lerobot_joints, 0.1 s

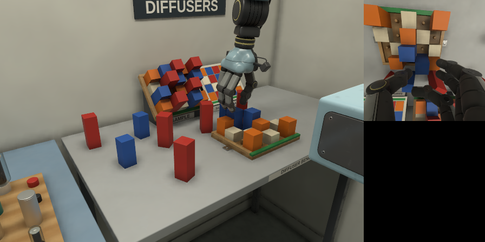R joints 11 37 0 120 13 20 -114, 630 -96 989, 9 5 -99, -1 100 5, 57, tips 0 -42 176, 30 37 178, 0 39 178, -30 -17 149. Torso joints 655. Base. Camera 22 512 1286, 77 -50 -40, -55 -83 -2
{"j1.pos": 11.1, "j2.pos": 36.7, "j3.pos": -0.4, "j4.pos": 119.8, "j5.pos": 12.9, "j6.pos": 19.8, "j7.pos": -113.7, "grip.pos": 37, "thumb_x.pos": 0.0, "thumb_y.pos": -41.6, "thumb_z.pos": 175.6, "index_x.pos": 30.3, "index_y.pos": 36.6, "index_z.pos": 178.1, "middle_x.pos": 0.0, "middle_y.pos": 38.7, "middle_z.pos": 178.2, "ring_x.pos": -30.3, "ring_y.pos": -17.4, "ring_z.pos": 149.4, "t1.pos": 654.6, "forward.pos": 0.0, "left.pos": 0.0, "turn_left.pos": 0.0}

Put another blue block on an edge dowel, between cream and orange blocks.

{"j1.pos": 7.7, "j2.pos": 35.7, "j3.pos": -1.1, "j4.pos": 120.5, "j5.pos": 11.7, "j6.pos": 20.0, "j7.pos": -110.1, "grip.pos": 37, "thumb_x.pos": 0.0, "thumb_y.pos": -41.8, "thumb_z.pos": 176.2, "index_x.pos": 30.3, "index_y.pos": 36.1, "index_z.pos": 177.6, "middle_x.pos": 0.0, "middle_y.pos": 38.4, "middle_z.pos": 178.1, "ring_x.pos": -30.3, "ring_y.pos": -17.6, "ring_z.pos": 148.8, "t1.pos": 654.4, "forward.pos": 0.0, "left.pos": 0.0, "turn_left.pos": 0.0}
